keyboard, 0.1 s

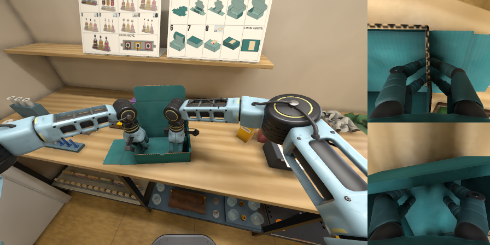R -28 481 345, 0 100 0, -12 0 -99, 58, tips 19 -36 131, 19 38 131, -19 38 131, -19 -36 131. L -204 480 338, 0 100 0, -100 0 -6, 0, tips 19 7 130, 19 -9 130, -19 -5 130, -19 10 130. Base. Head 0 43. Camera 498, 0 68 73, 100 0 0

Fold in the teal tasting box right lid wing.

R> thumb -1 0 1 L> z14 thumb 0 8 1 index 0 -7 1 middle 0 -11 0 ring 0 8 0
